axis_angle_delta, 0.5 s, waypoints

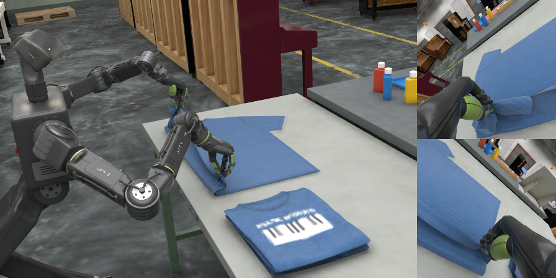R 542 -238 865, 0 0 -100, 100 -2 0, 0, tips 12 39 125, 21 51 126, 2 52 126, -13 47 121, -27 49 109. L 544 226 951, -1 -1 -100, -99 -13 1, 0, tips 16 -38 125, 21 -52 126, 5 -51 126, -12 -47 122, -27 -49 110. Base. Camera 69 -1673 1611, 27 88 -39, 94 -33 -9

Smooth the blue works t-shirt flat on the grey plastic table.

right position: -0.6 0.0 0.4; rotation: -0.04 -0.74 -0.67 0.7; gripper: 0.1; thumb: 0.7 3.5 -1.8; index: -0.2 -2.1 -1.0; middle: 0.3 -0.9 -0.6; ring: 0.0 0.0 0.0; little: -0.1 0.1 0.1
left position: -0.8 0.1 0.6; rotation: 0.00 -1.00 -0.02 0.5; thumb: 0.4 -3.8 -1.9; index: -0.3 2.1 -1.0; middle: 0.0 0.9 -0.6; ring: 0.0 -0.1 0.0; little: 0.0 -0.1 0.0
base: 0.3 0.0 0.0
